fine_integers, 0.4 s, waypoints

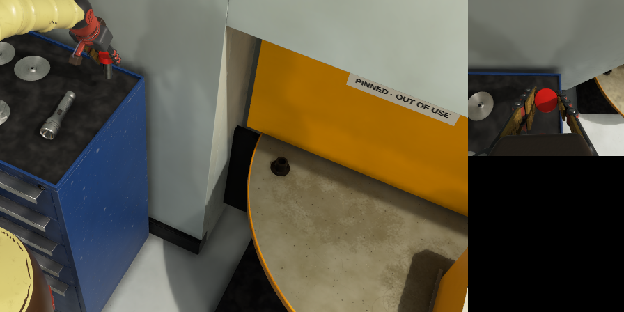R 489 515 1104, 29 32 -90, 75 -66 1, 42. Camera 276 -715 2304, 29 54 -79, 93 -35 10
48947,51544,110442,-26468,-11901,-6102,4177

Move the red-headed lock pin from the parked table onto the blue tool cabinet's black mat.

46496,54743,105935,-25987,-12581,-5952,2922
